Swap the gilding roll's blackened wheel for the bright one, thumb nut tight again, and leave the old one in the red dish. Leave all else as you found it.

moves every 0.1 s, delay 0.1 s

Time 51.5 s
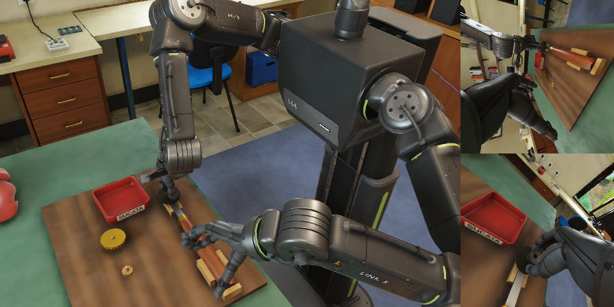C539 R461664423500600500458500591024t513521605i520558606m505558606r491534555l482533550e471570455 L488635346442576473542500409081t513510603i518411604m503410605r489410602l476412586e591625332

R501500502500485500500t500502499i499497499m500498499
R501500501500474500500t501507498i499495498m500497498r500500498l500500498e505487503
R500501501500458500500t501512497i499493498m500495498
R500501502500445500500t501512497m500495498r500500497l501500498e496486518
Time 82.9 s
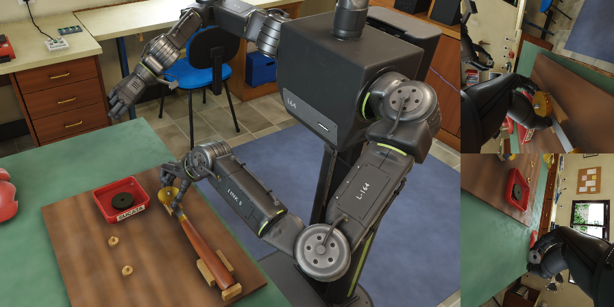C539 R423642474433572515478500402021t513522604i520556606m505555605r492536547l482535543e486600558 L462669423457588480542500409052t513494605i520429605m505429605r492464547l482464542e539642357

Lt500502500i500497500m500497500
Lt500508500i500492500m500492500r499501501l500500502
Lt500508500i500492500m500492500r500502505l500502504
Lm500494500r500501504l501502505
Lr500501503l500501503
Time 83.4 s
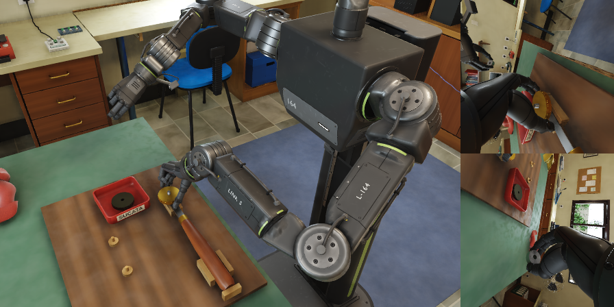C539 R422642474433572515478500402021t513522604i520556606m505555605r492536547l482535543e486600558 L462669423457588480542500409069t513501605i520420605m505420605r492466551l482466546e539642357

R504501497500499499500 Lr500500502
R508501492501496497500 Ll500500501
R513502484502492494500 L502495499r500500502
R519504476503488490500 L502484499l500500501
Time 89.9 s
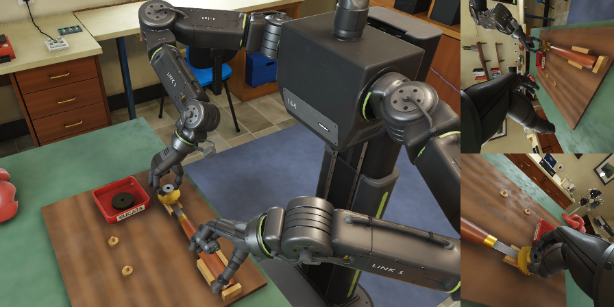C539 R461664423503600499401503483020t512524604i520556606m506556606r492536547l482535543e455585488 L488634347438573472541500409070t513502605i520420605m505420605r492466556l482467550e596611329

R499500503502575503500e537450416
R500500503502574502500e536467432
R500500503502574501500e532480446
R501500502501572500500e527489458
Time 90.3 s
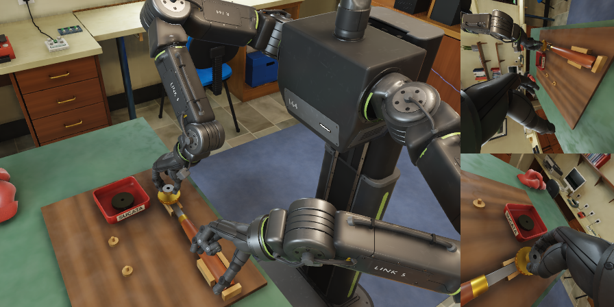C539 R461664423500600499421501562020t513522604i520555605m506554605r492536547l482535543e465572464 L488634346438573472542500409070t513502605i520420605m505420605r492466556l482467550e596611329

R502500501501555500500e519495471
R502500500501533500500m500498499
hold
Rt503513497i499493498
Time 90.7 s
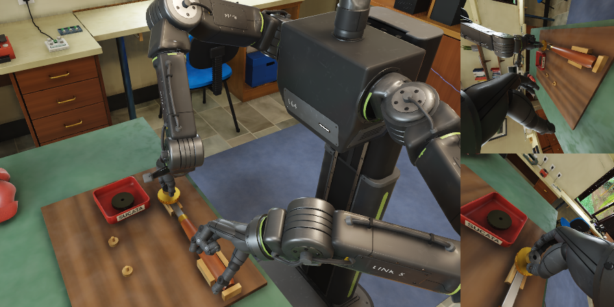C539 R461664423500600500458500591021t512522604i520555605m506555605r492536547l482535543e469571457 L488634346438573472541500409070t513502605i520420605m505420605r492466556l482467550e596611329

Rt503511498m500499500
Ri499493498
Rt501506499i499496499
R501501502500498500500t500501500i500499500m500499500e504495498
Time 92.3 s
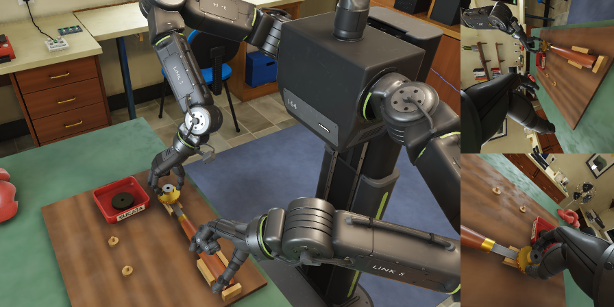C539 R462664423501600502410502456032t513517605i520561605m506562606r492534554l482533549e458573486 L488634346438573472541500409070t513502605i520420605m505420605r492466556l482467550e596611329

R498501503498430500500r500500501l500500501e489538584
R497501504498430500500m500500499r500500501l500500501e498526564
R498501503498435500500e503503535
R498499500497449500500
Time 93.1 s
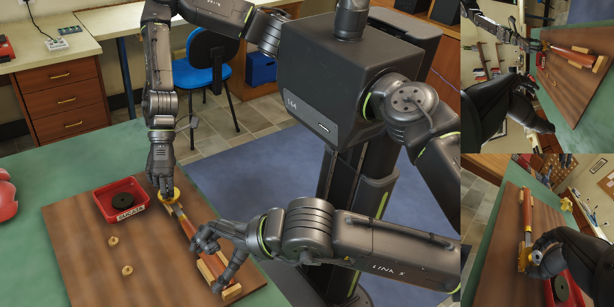C539 R461664424500600501507501400032t513517605i520561605m506562605r492534555l482533550e458574504 L488634346438573472541500409070t513502605i520420605m505420605r492466556l482467550e596611329

R500501499499467500500e490556525
R500501502500452499500
R499500503500440499500
R500499502499433499500
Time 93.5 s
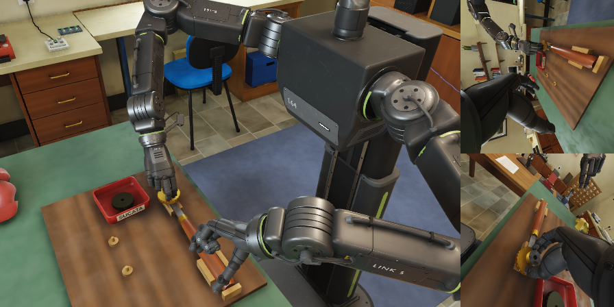C539 R460664423499600502550502414032t513517605i520561605m506562605r492534555l482533550e455592509 L488634347438573472541500409070t513502605i520420605m505420605r492466556l482467550e596611329

R502499500498430498500e495524459
R503500499499429498500e497512448
R502500499499443499500
R502500500500464499500
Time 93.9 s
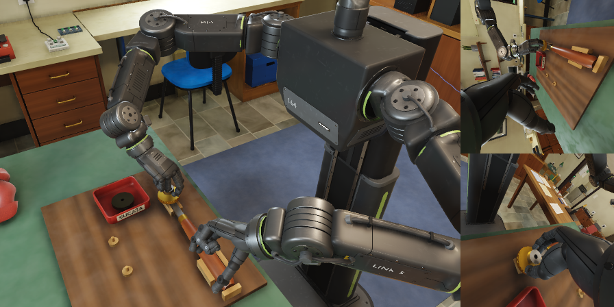C539 R461664423500600500594500465032t513517605i520561605m506562605r492534555l482533550e453598499 L488634346438573472542500409070t513502605i520420605m505420605r492466556l482467550e596611329

hold
hold
hold
hold
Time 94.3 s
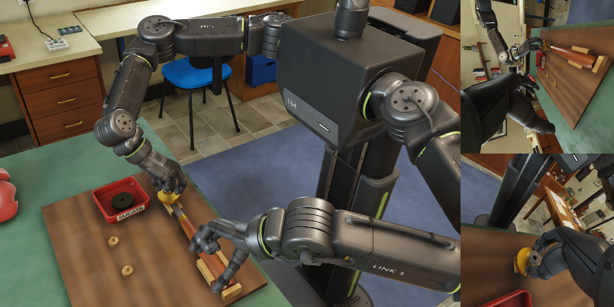C539 R461664423501600500599499486032t513517605i520561605m506562605r492534555l482533550e453599492 L488634346438573472541500409070t513502605i520420605m505420605r492466556l482467550e596611329

Rt500504500i500498500m500497500
R499501501500501501500t500505500i500496500m500496500
R499501501500503501500t500505500m500496500
R500501501500506500500t500505500i500496500m500496500
R500500501500515500500i500496500m500496500e499495511
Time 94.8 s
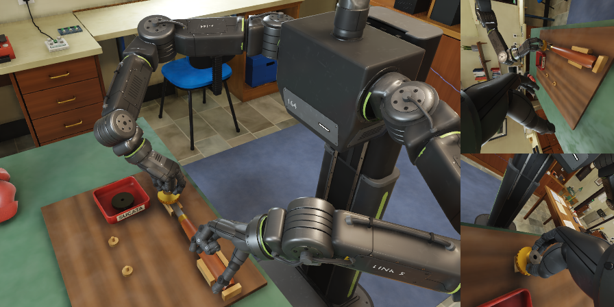C539 R461664423500600500599500484024t513522605i520558605m506558605r492534555l482533550e453599492 L488634346438573472541500409070t513502605i520420605m505420605r492466556l482467550e596611329

R500501502499526500500t500503499i500499500m500499500
R500501502499542500500t501508498i499498499m499498499r500500498l500500498e500490533 Le498499499
R500501502499555500500t502513496i499495499m499495498
R501501502500564500500r500500497l501500498e504479542
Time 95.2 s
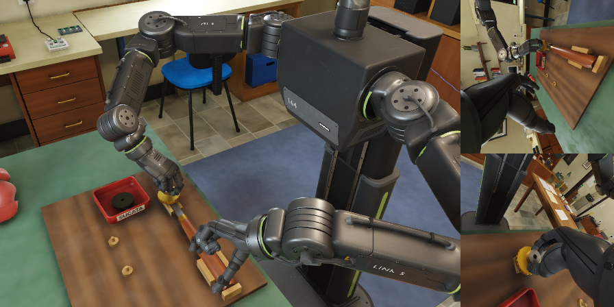C539 R460664423500600500592501461022t512523604i520558605m505557605r492534555l482533550e453598498 L488634346438573472541500409070t513502605i520420605m505420605r492466556l482467550e596611329

R501500502499566500500t503512497i499492498m500494498l501501498 Le497502500
R502500502499556499500r500500498e507464522
R502500501498544499500t502511497r500500498l500500498
R502500501498535499500r500500498l500500498
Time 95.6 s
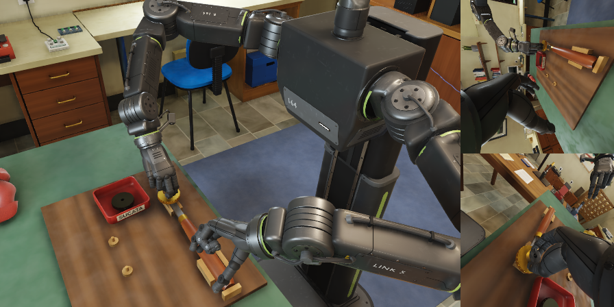C539 R460664423499600501539502408020t512524604i520557605m505556605r492534552l483534547e456587509 L488634346438573472541500409070t513502605i520420605m505420605r492466556l482467550e596612329

R502500501499530500500e508455484
R503500502500529500500r500500498l500500498e506468489
R504501502500532499500e500504509
R503501501499537499500e496536523
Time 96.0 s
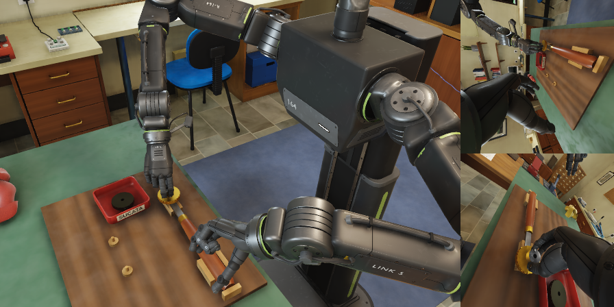C539 R460664424499600501509501400020t512524604i520557605m505556605r492534550l482533545e457577506 L488634346438573472541500409070t513502605i520420605m505420605r492466556l482467550e596612329

R500500501499543500500t504513497r500501498l500501499
R499500501499552501500
R499500500499561502500
R500500500499567502500e493519468
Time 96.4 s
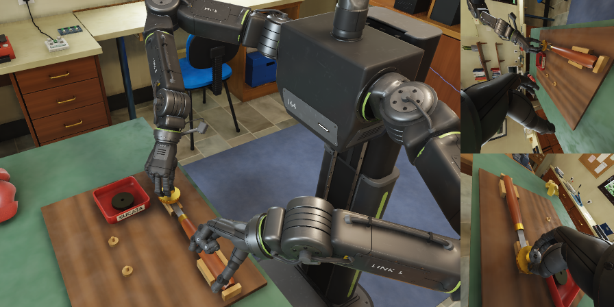C539 R461664424501600502458502409020t512524604i520557605m505556604r492535547l482534543e455591511 L488634347438573472541500409070t513502605i520420605m505420605r492466556l482467550e596612329

R501500500499569501500r499501499l500501500e495500447
R502500500499570501500e500477429
R502500500500570502500e511453414
R501500500501570502500e523444409
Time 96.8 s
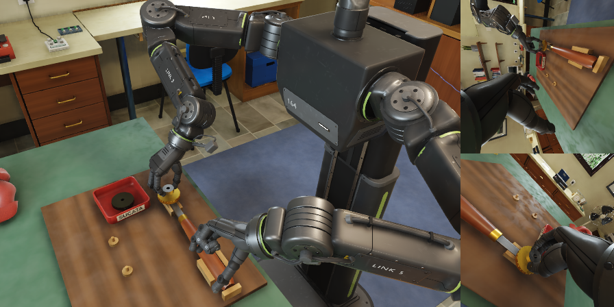C539 R461664424503600500407502464020t512524604i520557605m505556605r491536547l482535543e454587492 L488634347438573472542500409070t513502605i520420605m505420605r492466556l482467550e596611329

R500500500502570502500e533446413
R500499501502571502500e535459427
R500499501502571502500e534473439
R500500501502571501500e530484451
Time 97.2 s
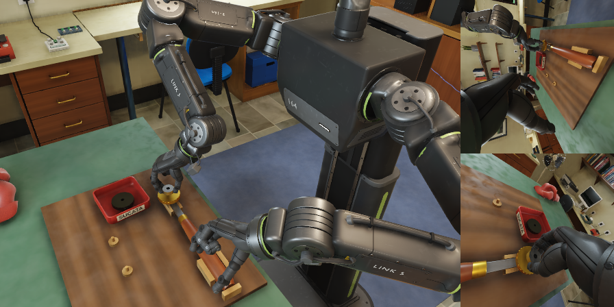C539 R461664423501600499408501540020t512524604i520557605m505556605r491536547l482535543e463573466 L488634346438573472542500409070t513502605i520420605m505420605r492466556l482467550e596611329

R500500501501568501500e525491462
R501500500501550500500
R501500500500529500500e509498487
R501500501
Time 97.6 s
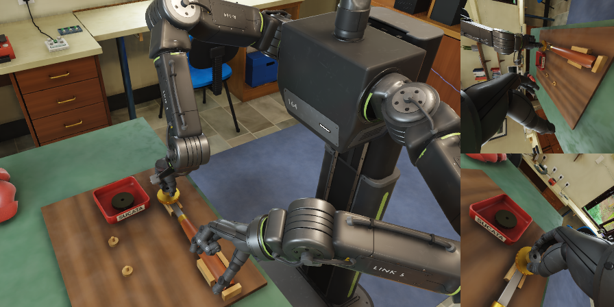C539 R461664423499600500450500587020t512523605i520556605m505555604r491536547l482535543e469571457 L488634346438573472542500409070t513502605i520420605m505420605r492466556l482467550e596612329

hold
hold
hold
R501500502500499500500t502508498i499496499m500498499e503496498
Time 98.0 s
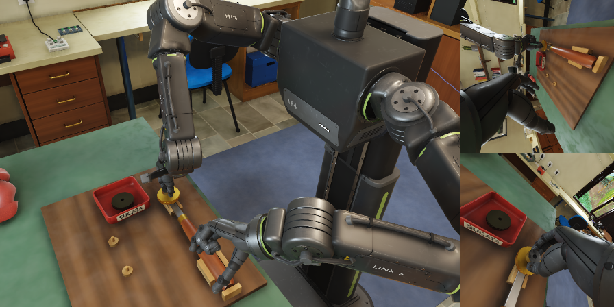C539 R461664423500600500459500591020t513523605i520556605m505555605r491536547l482535543e469571456 L488634346438573472541500409070t513502605i520420605m505420605r492466556l482467550e596611329

R501500502500496500500t500501500i500499500m500499500e505493497
R501500502500488500500t500499500i500501500m500501500e506491498
R501500502500478500500t500498500i500501500m500502500
R500500502500461500500t500498500i500502500m500502500
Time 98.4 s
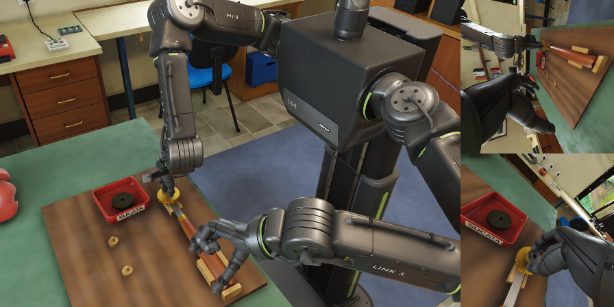C539 R461664423500600500455500589022t513522605i520558605m505556605r491536547l482535543e471570455 L488634346438573472541500409070t513502605i520420605m505420605r492466556l482467550e596611329

R500501502501446500500t500498500i500503500m500503500e499484514
R501501502501436500500t500497500i500504500m500504500e487491528
R502501502500432499500t500497500i500501500m500502500e474504545
R501501502499431499500e471506554
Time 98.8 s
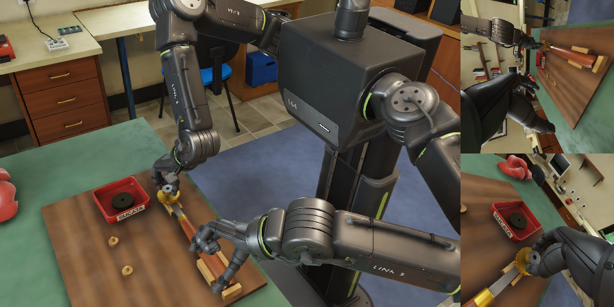C539 R461664423500600501412500547030t513519605i520561605m505560605r491536547l482535543e468566463 L488634346438573472541500409070t513502605i520420605m505420605r492466556l482467550e596611329

R501501502499431500500t500498500r500500502l500499502e469513564
R501501501499430500500m500501500r500499503e468524576
R502501501499430500500i500501500r500499506l501498504e470536588
R501500502498430500500r500499505l500500503e478542592
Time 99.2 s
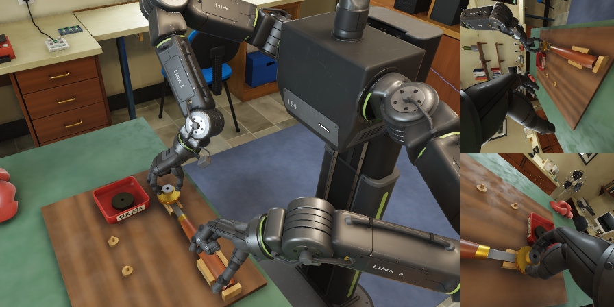C539 R461664423501600501402501480031t512517605i520561605m505560605r491535549l481534544e461570478 L488634346438573472541500409070t513502605i520420605m505420605r492466556l482467550e596611329

R499500503498431500500r500500503l500500503e488541586
R498500504498432500500r500500502e497532570
R498501503498434500500e502516547
R498500501497442500500e504495520
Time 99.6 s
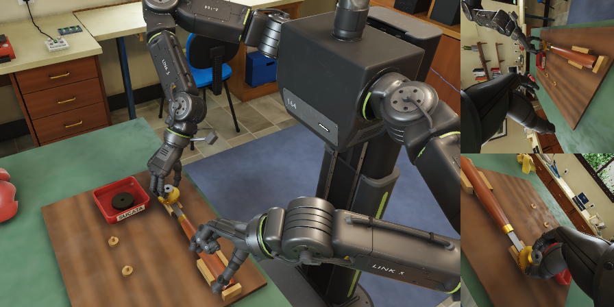C539 R462664424501600503445503417033t512517605i520562605m505562605r491534554l481534548e456583505 L488634346438573472541500409070t513502605i520420605m505420605r492466556l482467550e596611329

R498499499496451500500r500499501l501500501e504482501
R497499498497459500500e501493498
R497499498497462500500e497521505
R498500499499454500500l500499501e495545510
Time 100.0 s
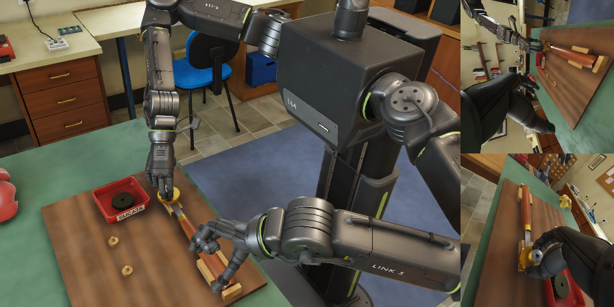C539 R461665424500600502502502400033t512517605i520562605m505562605r491534555l482534549e457581509 L488634346438573472541500409070t513502605i520420605m505420605r492466556l482467550e596611329

R499500501499443499500 Le500498499
R501500501498434498500
R502498500498430497500
R503499499498429498500e495517450
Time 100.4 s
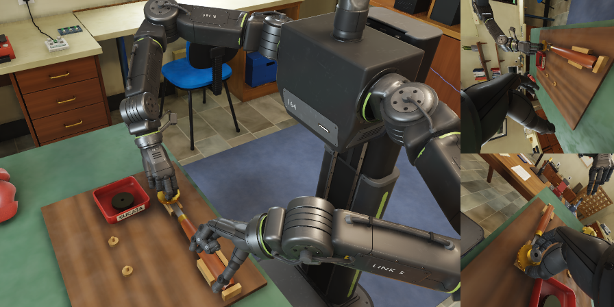C539 R460665424498600502556503417033t512517605i520562605m505561605r491533555l482533550e455595509 L488634347438573472542500409070t513502605i520420605m505420605r492466556l482467550e596611329

R503499499499432498500e498504445
R502500499499451499500
R502500500500472499500
hold
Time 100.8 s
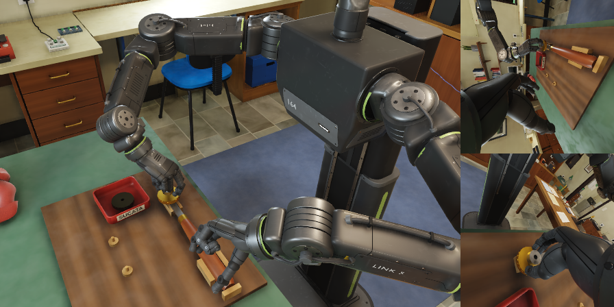C539 R461664423500600500598499480033t512517605i520562605m505561605r491533555l482533550e453600493 L488634346438573472541500409070t513502605i520420605m505420605r492466556l482467550e596611329

hold
hold
R500501501500500501500
Rt500506499i500495500m500496500
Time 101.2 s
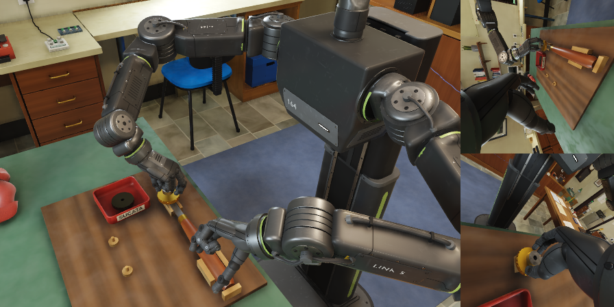C539 R461664423501600500599499486033t512517605i520562605m505561605r491533555l482533550e453600492 L488634346438573472541500409070t513502605i520420605m505420605r492466556l482467550e596611329

R500501501500501501500
R500500501500502500500i500495500m500496500
R500500502500503500500t500504500i500496500m500496500
R500500502500509500500t500501500i500499500m500499500
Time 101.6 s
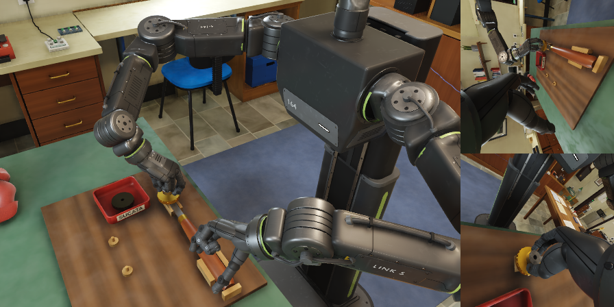C539 R461664423500600500599500485024t512521604i520557605m505557605r491533555l482533550e453599492 L488634346438573472541500409070t513502605i520420605m505420605r492466556l482467550e596611329

R500501502500520500500t501506499i499497499m500498499r500501499l500500499e499494516
R500501502500534500500t502511497i499494498m500496498r500500497l501500498
R500501502500549500500t502512497m500495498e501488538 Le498498499
R500501502500560500500t502512497i499492498m500494498r500500498l501500498
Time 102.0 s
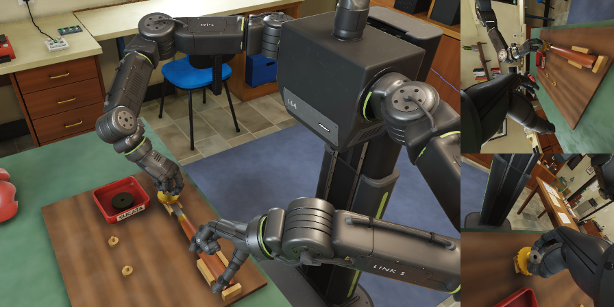C539 R461664423500600501594500467021t512523604i520557605m505557605r491534554l482533549e453598496 L488634346438573472541500409070t513502605i520420605m505420605r492466556l482467550e596610329

R500501502499567500500r500500498l501500498e505476540
R501500502499563500500t503511497r500500498 Le499503500
R501500502498552500500r500500498l500500498
R501500501498541499500e507457500
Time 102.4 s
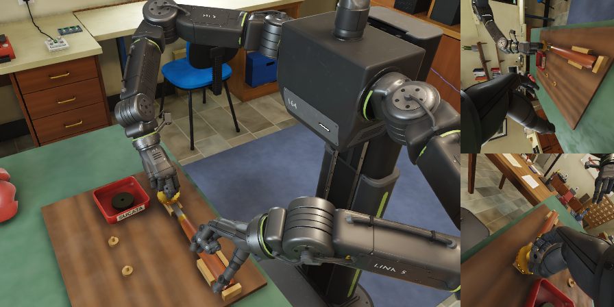C539 R460664423499600502545502411020t512524604i521557605m505556604r492533551l483533546e455589509 L488634346438573472541500409070t513502605i520420605m505420605r492466556l482467550e596610329

R501500502498535499500r500500498l500500498e508454489
R502501502499533499500e506466490
R504501502500535499500e501501507
R503501502500539500500e497533521
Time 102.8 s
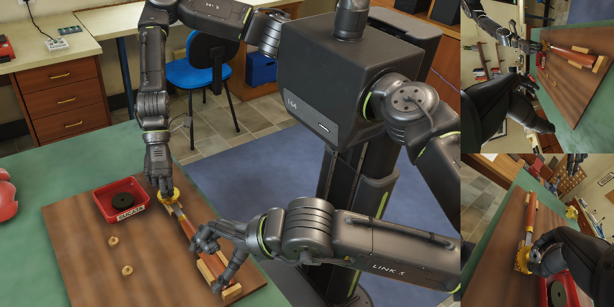C539 R460664423500600501505501400020t512524604i521557605m505556604r492533549l482533544e457579508 L488634346438573472541500409070t513502605i520420605m505420605r492466556l482467550e596611329

R501501502499544501500m500495499r500501499l500501499
R498500501499554502500
R499500501499562501500
R500500501499567501500e494517465
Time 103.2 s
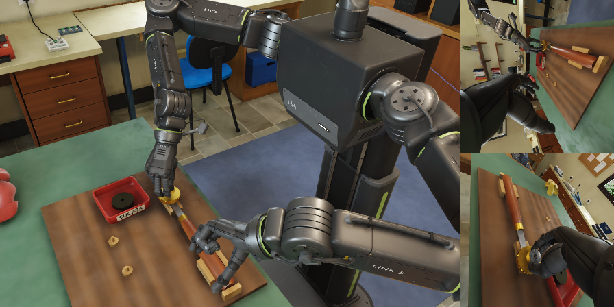C539 R461664424501600502456502410020t512524604i521557605m505556605r492534548l482534543e455592511 L488634346438573472541500409070t513502605i520420605m505420605r492466556l482467550e596611329

R501501501499569501500t504511497r500501499l500501499e495499446
R501501500499570501500e501473425
R501501500500570502500e512449411
R501500500501570502500e524440408
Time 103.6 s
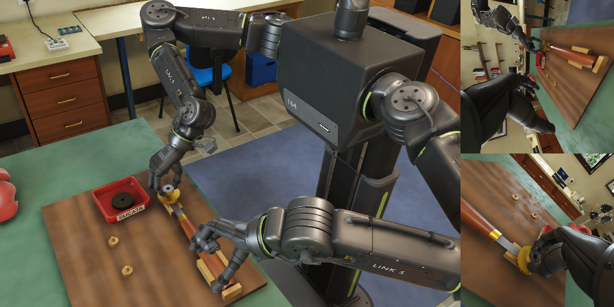C539 R461665423502600500410502457020t512524604i520557605m505556605r492535547l482535543e454592498 L488634346438573472542500409070t513502605i520420605m505420605r492466556l482467550e596611329

R500500501502571502500r499501500e533446414
R500500501502571502500e535461427
R500500501502571502500e533474441
R500500501502570501500e529485452
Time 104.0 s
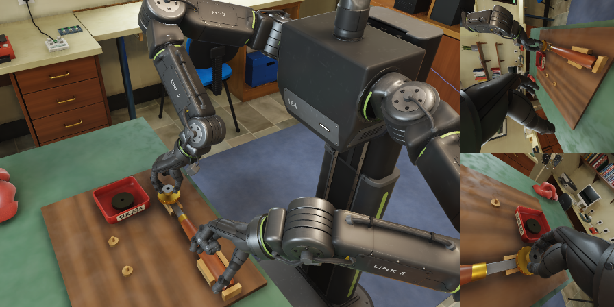C539 R461665423501600499409501542020t513523604i520556605m505555605r491536547l482535543e463573466 L488634346438573472542500409070t513502605i520420605m505420605r492466556l482467550e596611329

R501500500501567500500e524492463
R501500500501548500500
R502500500500528500500
Re505498494
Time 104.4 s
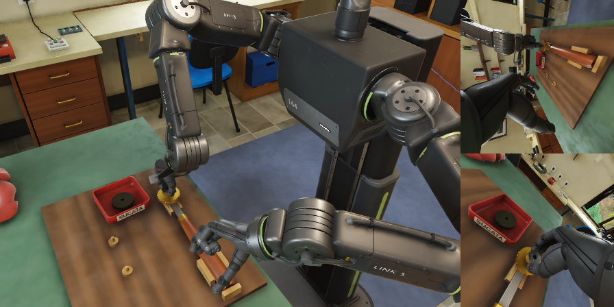C539 R461664423499600500454500589020t513522604i520555605m505554605r491536547l482535543e469572457 L488634346438573472542500409070t513502605i520420605m505420605r492466556l482467550e596611329

hold
Rt503509498i499496499m500499500
hold
Ri499495499m500498499
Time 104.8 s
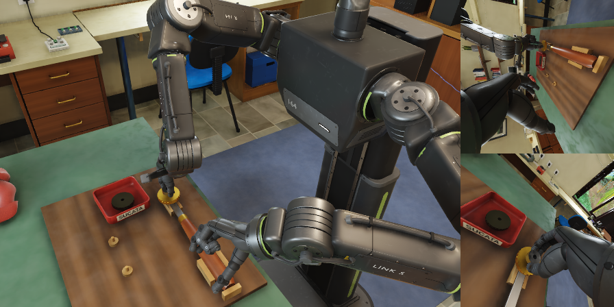C539 R461664423499600500460500592020t513523604i520556605m505555605r491536547l482535543e470571456 L488634346438573472541500409070t513502605i520420605m505420605r492466556l482467550e596611329

hold
R500501501500499499500t501504499i499497499m500499499
R500501502500498499500t500499500i500499500m500500501e503496498
R500501502500492500500i500501500m500501500e505492498
R500500502500483500500t500498500i500502500m500502500
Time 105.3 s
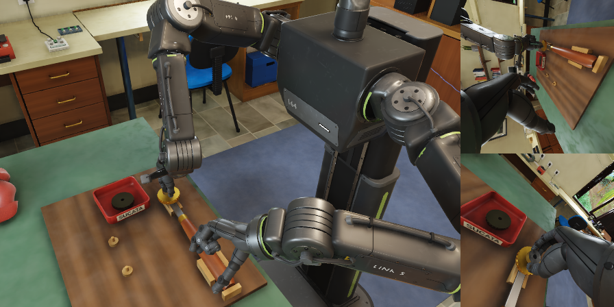C539 R461664423500600500458500591023t513522604i520557606m505556605r491536547l482535543e470570455 L488634346438573472541500409070t513502605i520420605m505420605r492466556l482467550e596611329

R501501502500469500500t500498500i500502500m500503500
R500501502500453500500t500497500i500503500m500503500
R501501502500441500500i500503500m500503500e493488521
R501500502500434500500t500498500r500500501l500499503e481496536
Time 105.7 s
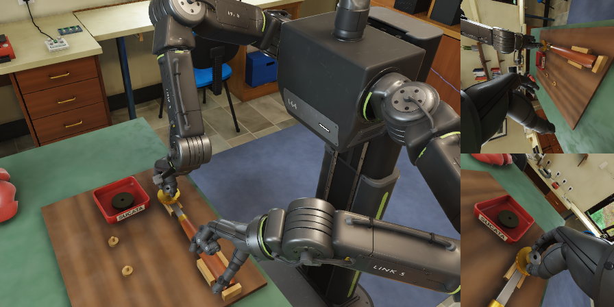C539 R461665423500600500434500575027t513520604i520559606m505559605r491536547l482535543e471567456 L488634346438573472541500409070t513502605i520420605m505420605r492466556l482467550e596611329

R501500502500431500500m500502500r501497503e471506551
R501501501499430500500t500499500r500498505l501499505e470509558
R501501501499430500500r500499503l500500503e468518571
R502501501499430500500r500500502l500500502e469529582
